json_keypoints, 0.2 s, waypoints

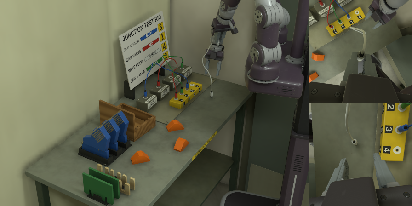R 361 -267 136, 2 33 -95, 100 -3 1, 52. L 312 -116 403, 21 -30 -93, -82 -58 0, 14. Base. Camera -66 2074 1381, 26 -81 -52, -95 -31 0
{"right": {"points": [358.3, -306.5, 249.7, 324.5, -266.2, 136.0, 396.7, -268.4, 136.7]}, "left": {"points": [286.3, -79.8, 515.1, 297.9, -125.5, 403.4, 325.8, -105.7, 403.4]}, "base": [0.0, 0.0, 0.000]}

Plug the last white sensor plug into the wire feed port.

{"right": {"points": [330.0, -320.4, 196.2, 306.0, -265.4, 86.0, 377.2, -281.4, 86.7]}, "left": {"points": [287.1, -80.6, 515.4, 304.5, -122.4, 403.9, 320.8, -110.8, 403.9]}, "base": [-0.5, -0.1, 0.000]}
